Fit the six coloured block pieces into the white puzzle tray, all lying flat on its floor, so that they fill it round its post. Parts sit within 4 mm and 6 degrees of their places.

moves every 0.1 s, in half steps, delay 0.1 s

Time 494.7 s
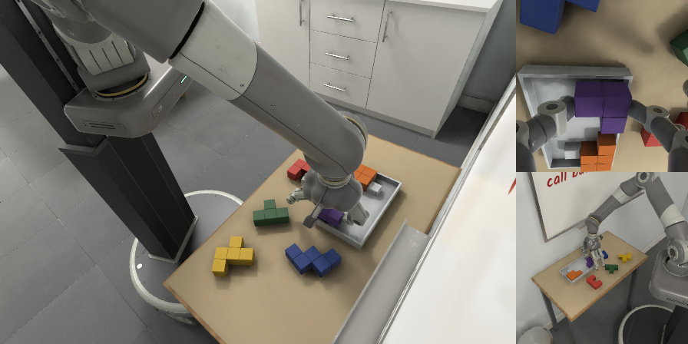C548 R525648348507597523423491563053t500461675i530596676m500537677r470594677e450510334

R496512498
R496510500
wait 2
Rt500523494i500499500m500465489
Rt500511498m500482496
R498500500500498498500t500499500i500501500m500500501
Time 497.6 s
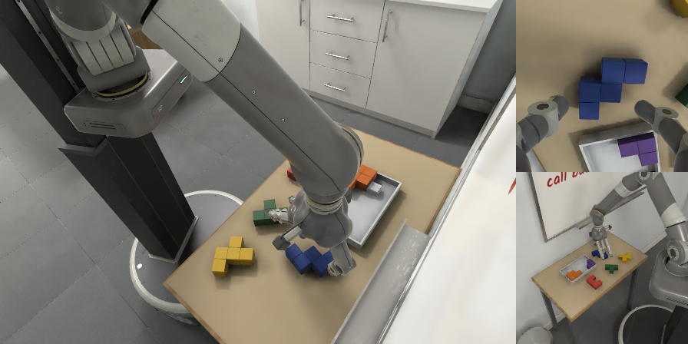C548 R513643321498600503445497584074t500450676i530622659m500548678r470622659e449502340

R500514500
R500528500
R502538500500498500500
R502534500
R500522500t500504500i500503497m500496500r500502498
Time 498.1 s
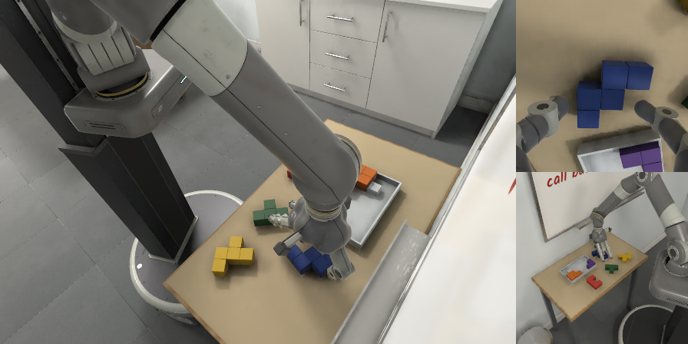C548 R513650321498600503445496583074t500450676i530622659m500548678r470622659e452507338

R500510500t500512500m500488500
R500506500
R500504500t500511500i500503497m500489500r500503497
R500502500t500506499i500502498m500492498r500502498
R500502500t500513497i500499501m500479494r500499500
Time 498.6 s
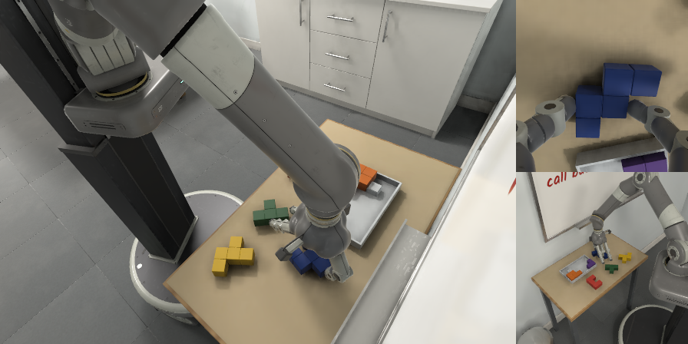C548 R513652321498600503445497583056t500460676i530621660m500539678r470621660e453508337

Rt500522494i500496503m500466489r500496503
R498496500t500523493i500493506m500464488r500494505
R498484500t500525494i500492506m500463488r500495504
R500464500t500525493i500492506r500496503
R502450500i500492505r500496502
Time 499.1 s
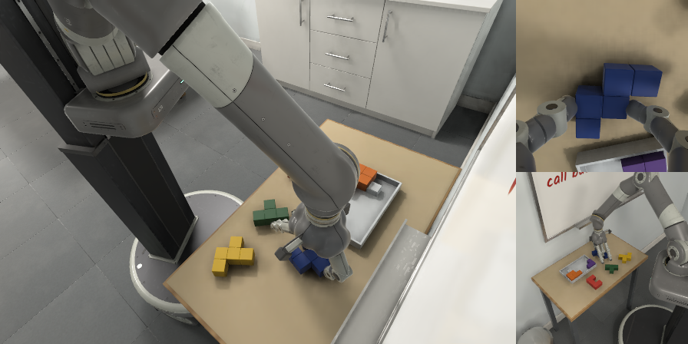C548 R513650321498600503445497583053t500461675i530614666m500537677r470612667e451505338

R500450498i500494504r500497502
R500460500i500495503r500498501
R500478500i500494503r500495503
hold
hold
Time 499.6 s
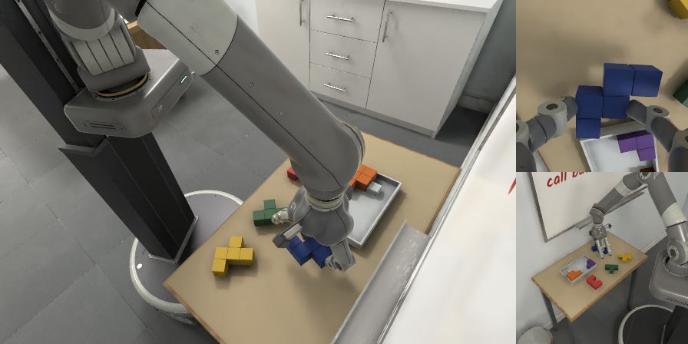C548 R513640321498600503445497583053t500461675i530604672m500537677r470606671e448500340

Ri500495502r500496502
R500498500500502500500
R504494504500506500500i500495502r500497501
R509492509500514500500i500496502r500497501
R518492520500532500500r500497501
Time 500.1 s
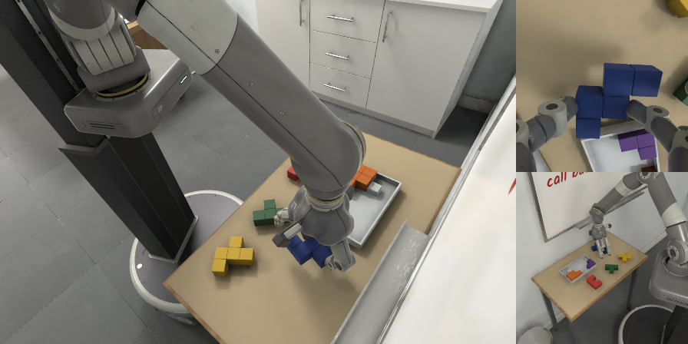C548 R514640321498600503448497585053t500461675i530597675m500537677r470601674e449500341

R528492528500550500500r500496502
R539494539500566500500r500495502
R544498546502578500500
R548498548502584500500
R546498546502584500500
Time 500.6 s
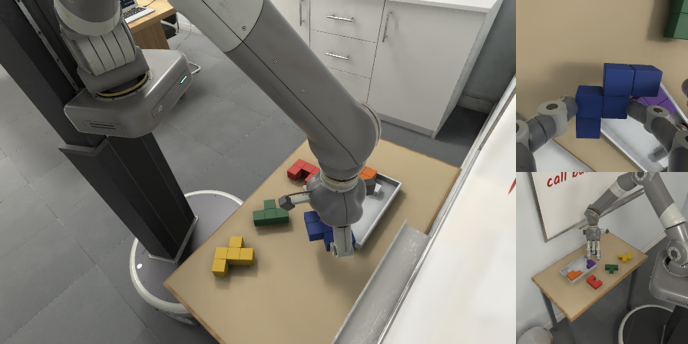C548 R524639331500600504505496600053t500461675i530595676m500537677r470594676e459498350

R542500544500574498500
R535504537500562498500
R524508528500546500500
R515512517500528500500
R507512511500512498500
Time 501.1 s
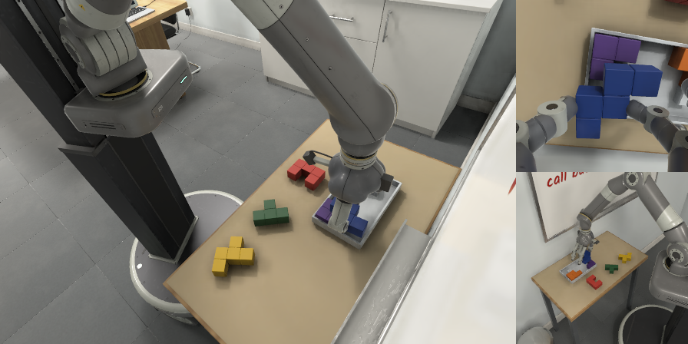C548 R534640342503600503561495579053t500461675i530595676m500537677r470594676e467498359

R502512502
R502508502
R502506500
R500502500500500500500
hold
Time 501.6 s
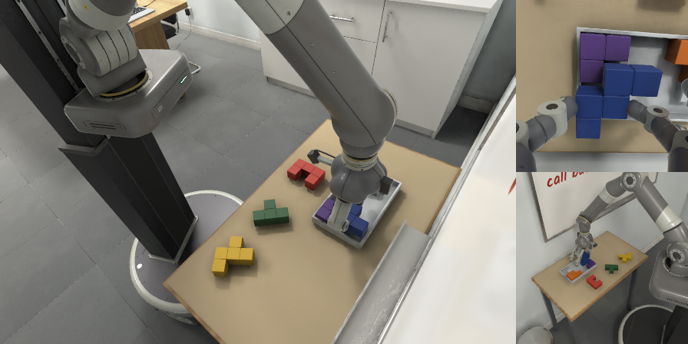C548 R535643342504600503563495577053t500461675i530595676m500537677r470594676e468500359

hold
hold
R502502502502500502500
R504504504
R504504502502500502500
hold
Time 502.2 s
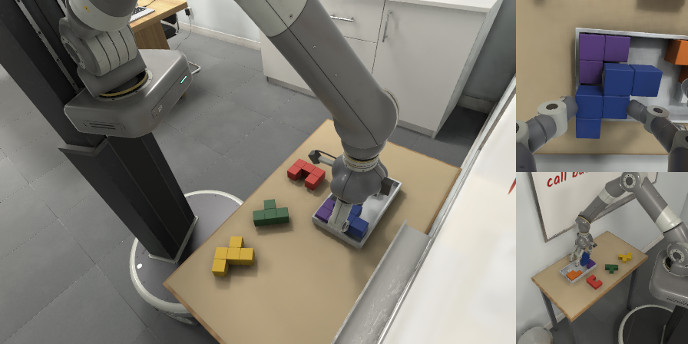C548 R535643343503600504563495577053t500461675i530595676m500537677r470594676e469501358

R500504500
R498508502
R498510504
R498510504
R498510502
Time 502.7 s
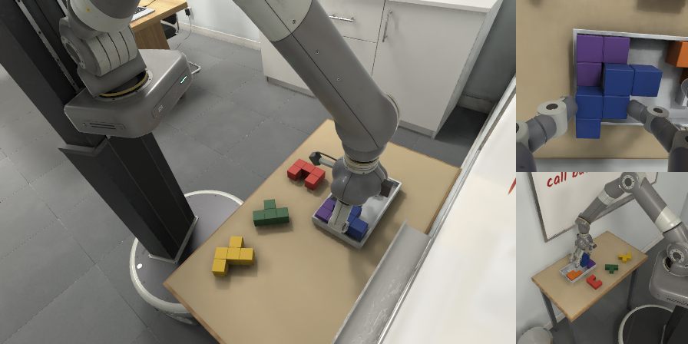C548 R535645343503600505563495577053t500461675i530595676m500537677r470594676e470502358

R498510502
R498512502
R498510502
R498506502
hold
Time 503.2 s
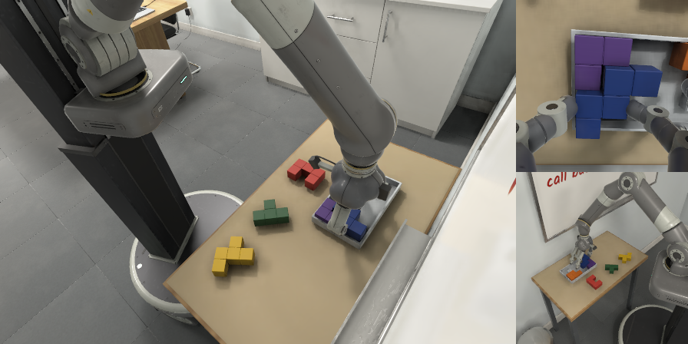C548 R535648343503600505564495577053t500461675i530595676m500537677r470594676e471503357

hold
R498504500
R496508500t500518496m500472492
R496508500t500506499m500490498
Rt500499500m500501500
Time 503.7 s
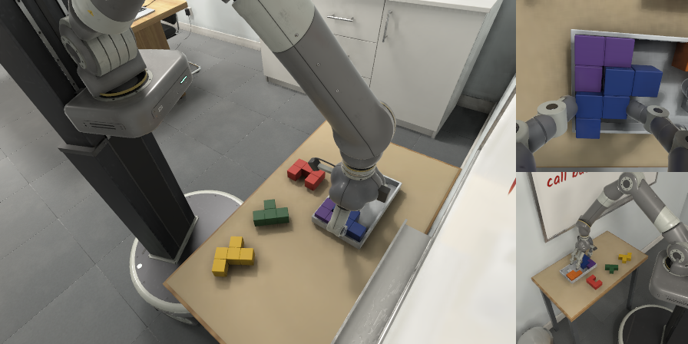C548 R535649343503600505564495577053t500461675i530595676m500537677r470594676e471504357

Rt500498500m500502500
R498496502t500497500m500503500
R500484500500498500500t500496500m500503500
R500470500500496500500t500496500i500512494m500504500r500513494
R495454510500490500500t500488500i500519489m500512500r500520489
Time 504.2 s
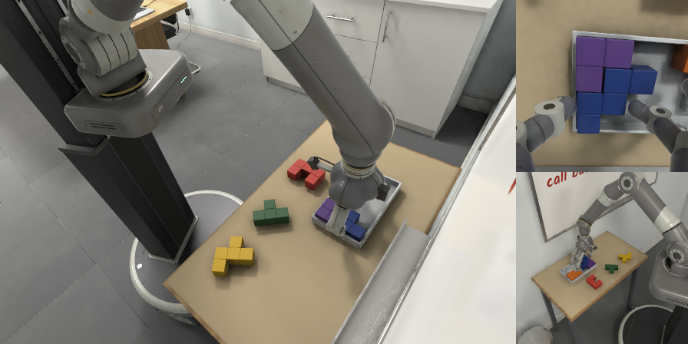C548 R534646343503600505562495578061t500457675i530596676m500541678r470596676e469502358

R490448523500478500500t500481500i500523485m500519500r500523486
R480464540500458500500t500480500i500516489m500519500
R473488558500442502500i500512491m500513500r500512491
R466500573498428502500t500492500i500507494r500508494
R461500585498416500500i500505496
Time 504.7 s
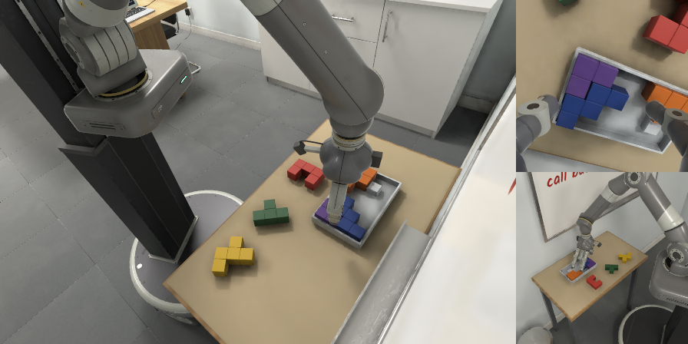C548 R528639357500600504521496598102t500436676i530621660m500562678r470622659e464494361

R458498587498412500500r500502498
R459500583500414500500r500502498
R459502579500418500500
R461504575500422500500r500503497
R470508564500438500500
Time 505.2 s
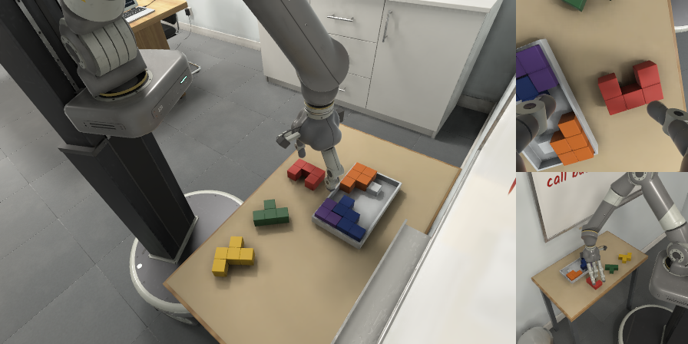C548 R516639379498600502442497581104t500435676i530624657m500563678r470622659e462489366

R480512546500454500500
R488516527500472500500r500504496
R495518512500488500500r500504496
R500514504
R500510500
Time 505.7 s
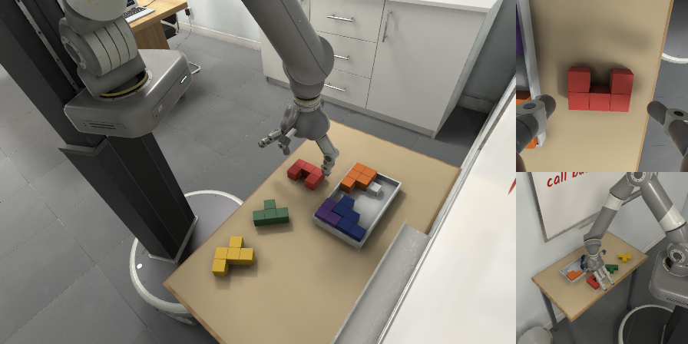C548 R513643386498600501424498565104t500435676i530624657m500563678r470622659e465490368

hold
hold
hold
R502508500
R504518502
R502532502
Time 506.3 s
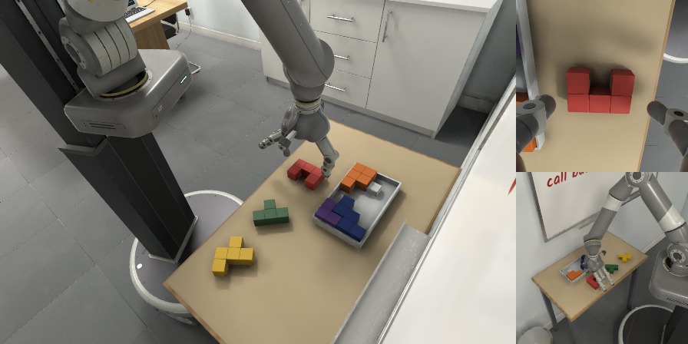C548 R513645386498600501424497565104t500435676i530624657m500563678r470622659e466492368

R500540502
R500534502
R500520502500500500500t500504500m500495500r500503497
R500510500t500512500m500487500
R500506498
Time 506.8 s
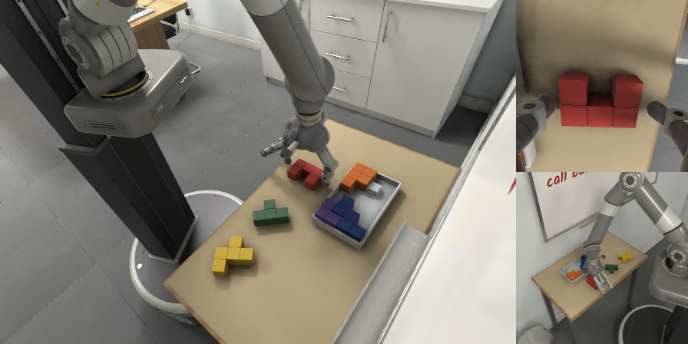C548 R514653387498600502424497565101t500436676i530624657m500561678r470622660e472497368

Rm500495500
R500502500t500494500m500499500
R500502502t500503500i500497502m500485499r500502498
Rt500513500i500493506m500470496r500498501
R500494500t500524498i500493506m500461492r500494504
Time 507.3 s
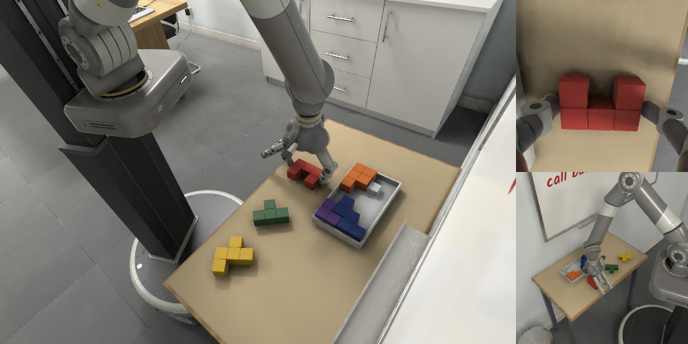C548 R514654387498600502424497565085t500441676i530623659m500550678r470620661e472497368

R498482498i500492506m500465492r500493505
R498464500t500529496i500492506m500462490r500495504
R500450500i500492506m500462491r500498501
R500450500i500492505
R500460498t500527497i500492505r500499500
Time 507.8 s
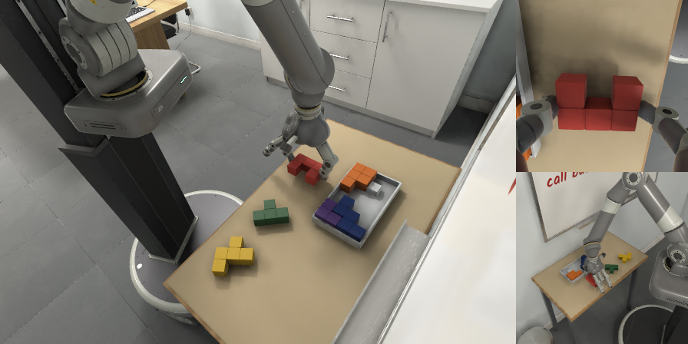C548 R514645387498600501424498565082t500442676i530611667m500548678r470609670e465491368

R502478500t500526497i500492505m500462491r500496503
R500494500i500492505r500493504
hold
Rt500525497m500463491r500499500
R502498500m500464492r500498501
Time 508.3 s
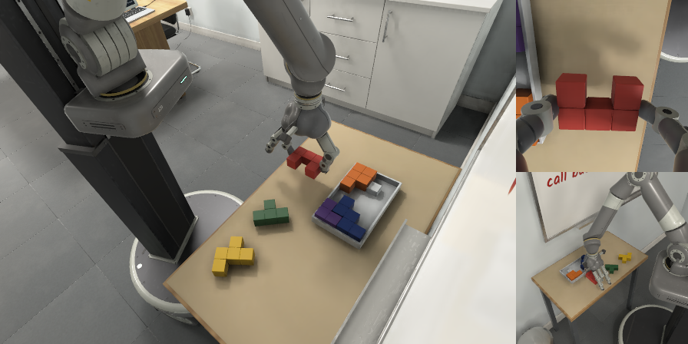C548 R514641387498600502424497565082t500442676i530600674m500548678r470602674e464489368

R506496499500506500500r500497501
R515494493500516500500
R531494485500532500500
R548494478502548500500r500496502
R565496469502564500500
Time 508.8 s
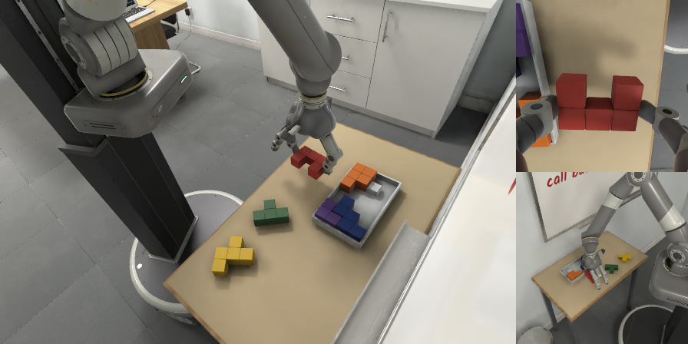C548 R519640384498600502438497578083t500442676i530599675m500548678r470599674e465491368

R578498463500576500500
R583500463500580498500
R585500463500582498500
R585500463498582498500
R583500465498580498500
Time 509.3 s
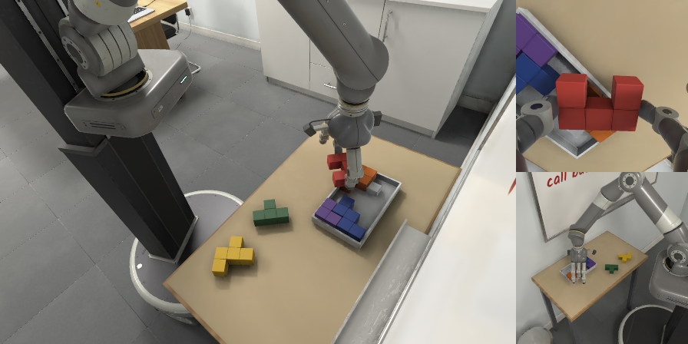C548 R542640374501600504509496600082t500443676i530599675m500548678r470596676e475499370

R575502470498572498500t500526497m500461490r500499500
R563504473498562498500
R544508480498544498500
R527510486500524498500
R512510495500510498500
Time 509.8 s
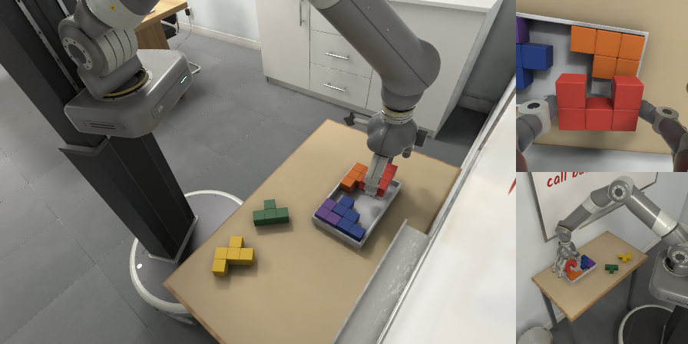C548 R559641367502600502562497578082t500442676i530599675m500548678r470594676e483508373

R502512498
R500510500498500498500
hold
R500500500
hold
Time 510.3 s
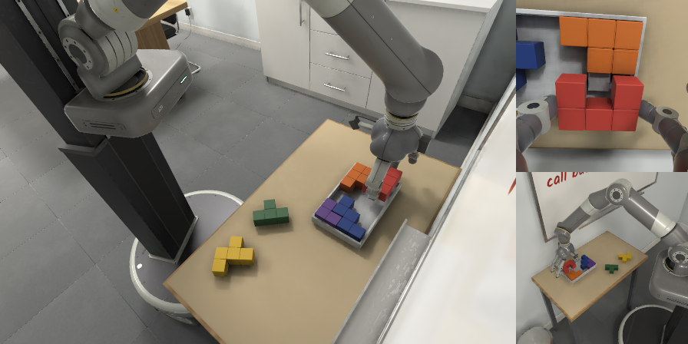C548 R560644367504600501564497576082t500442676i530599675m500548678r470594676e484509373

hold
R500502498502500500500
R500506498506500503500
R502508498
R502510500
R500510502
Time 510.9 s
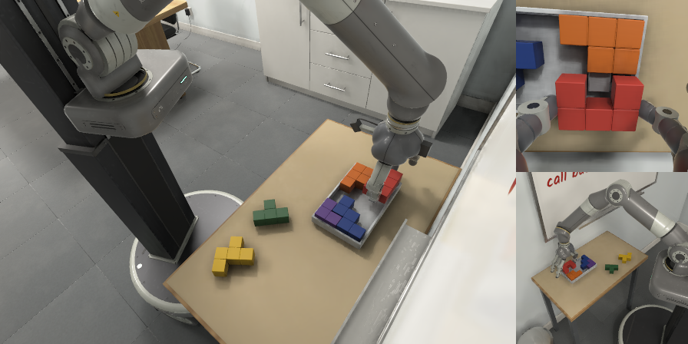C548 R560646366502600504565496576082t500442676i530599675m500548678r470594676e484511372

R498510502
R498510500
R498510500
R500510500
R500510500
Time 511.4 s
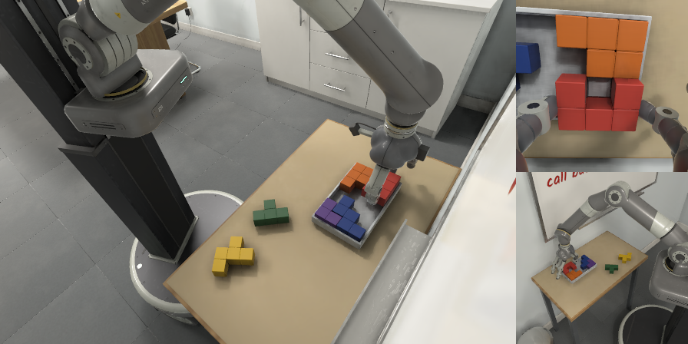C548 R560649366503600504565496576082t500442676i530599675m500548678r470594676e485513371

R500506502
hold
hold
hold
R500504500t500514499m500479497
R502508502500500502500t500499500m500499500
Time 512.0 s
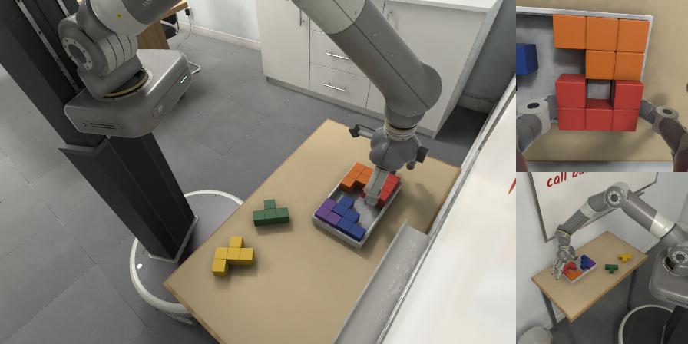C548 R560650367503600504565496576083t500442676i530599675m500548678r470594676e486514371

Rt500498500m500501500
R500496502t500498500m500503500
R500482500t500498501m500504500
R498468500t500499500m500501500
R488452495500502500500t500493501i500509494m500509500r500511494
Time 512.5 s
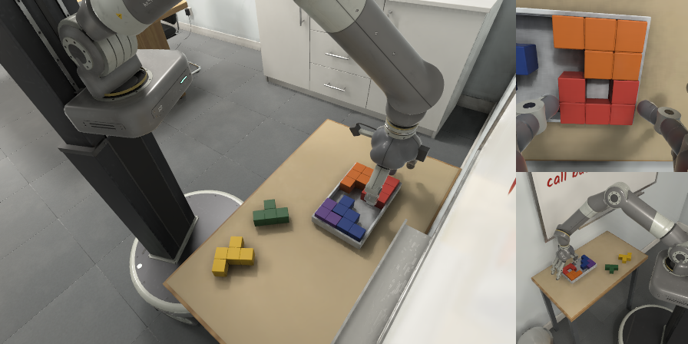C548 R560647367502600504565496576090t500438676i530599675m500552678r470594676e485512372

R475444490500508500500t500493500i500514491m500511500r500519489
R451458482500514500500t500494500i500519487r500522487
R428484472500520502500t500498500i500516489r500519488
R409496458500528502500t500502500i500512491r500513491
R398498451500532500500i500507494r500508494
